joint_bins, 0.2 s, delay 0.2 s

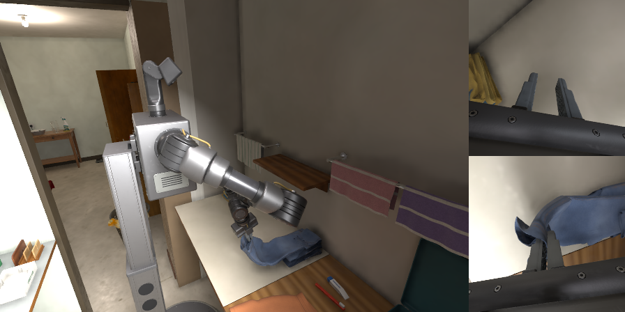R joints 59 31 -106 123 -60 -58 74, 357 -152 159, 32 16 -94, 95 4 32, 4. L joints 21 29 -55 105 -28 -79 44, 479 185 137, 51 9 -85, -56 -72 -41, 30. Torso joints 932. Base. Camera -44 -950 874, 37 87 -33, 91 -41 -5

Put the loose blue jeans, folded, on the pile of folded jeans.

135 127 131 127 122 131 132 0 128 128 128 128 128 128 128 69 128 128 128 128
